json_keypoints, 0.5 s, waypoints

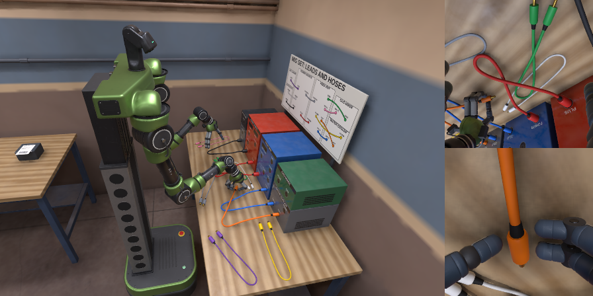R 513 16 4, 6 11 -99, -86 51 0, 28, tips 0 -23 130, 12 22 130, -12 22 130. L 428 303 189, 18 -25 -95, 82 58 0, 126, tips 0 75 146, 12 -74 147, -12 -74 147. Base. Camera 162 -1020 1061, 19 80 -56, 98 -20 4
{"right": {"points": [505.9, 3.2, 122.9, 533.7, 4.0, 3.8, 492.5, 28.3, 3.9], "thumb": [0.0, -23.1, 129.6], "index": [11.5, 21.8, 130.4], "middle": [-11.5, 21.9, 130.4]}, "left": {"points": [406.1, 332.7, 303.1, 487.3, 344.8, 189.1, 368.1, 260.3, 188.8], "thumb": [0.0, 75.4, 145.9], "index": [11.5, -74.3, 146.8], "middle": [-11.5, -74.1, 146.7]}, "base": [0.0, 0.0, 0.000]}

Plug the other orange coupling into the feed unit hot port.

{"right": {"points": [505.5, 2.8, 121.0, 533.3, 3.7, 1.8, 492.3, 27.9, 2.0], "thumb": [0.0, -22.9, 129.0], "index": [11.5, 21.3, 129.7], "middle": [-11.5, 21.4, 129.7]}, "left": {"points": [406.3, 332.8, 303.0, 487.4, 344.8, 189.0, 368.2, 260.4, 188.8], "thumb": [0.0, 75.3, 145.9], "index": [11.5, -74.2, 146.9], "middle": [-11.5, -74.0, 146.8]}, "base": [0.0, 0.1, 0.000]}
